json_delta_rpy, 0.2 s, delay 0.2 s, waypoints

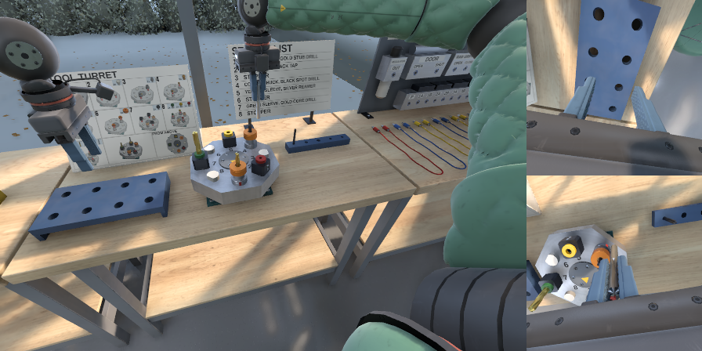R 719 -284 222, 0 0 -100, -9 -100 0, 12. L 650 152 175, 1 0 -100, -99 17 -1, 51. Base. Camera 138 -36 459, 69 -31 -65, -41 -91 0

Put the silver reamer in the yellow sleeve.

{"right": {"position": {"x": 8.9, "y": 89.5, "z": -13.4}, "rotation": {"roll": 0.5, "pitch": 0.0, "yaw": 0.0}, "grip": 0.00}, "left": {"position": {"x": -0.1, "y": -0.1, "z": 0.0}, "rotation": {"roll": -0.1, "pitch": -0.2, "yaw": 0.0}}}
